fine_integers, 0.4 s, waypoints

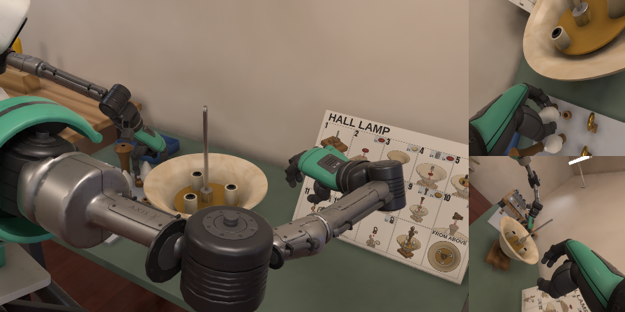R 490 -340 993, 34 47 -81, 0 87 50, 28, tips 15 25 124, 24 68 125, 6 69 125, -10 40 66, -21 39 60. L 481 147 835, -10 25 -96, -88 44 20, 29, tips 15 -26 124, 24 -70 125, 6 -69 125, -9 -40 59, -21 -40 53. Base. Camera -200 -813 1504, 64 61 -47, 69 -72 1
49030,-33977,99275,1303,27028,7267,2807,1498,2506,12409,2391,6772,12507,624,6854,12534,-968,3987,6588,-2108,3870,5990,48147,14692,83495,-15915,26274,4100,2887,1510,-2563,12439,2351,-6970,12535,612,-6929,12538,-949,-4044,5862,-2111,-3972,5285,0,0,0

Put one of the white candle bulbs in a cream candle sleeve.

49052,-34010,99246,1305,27031,7268,2847,1508,2489,12411,2388,6729,12502,623,6861,12533,-972,3987,6576,-2084,3863,5995,52081,10513,92434,-16709,25867,4230,1391,1508,-3713,12140,2351,-6369,12435,612,-6230,12338,-1046,-4213,5632,-2127,-4115,5113,-10,16,1
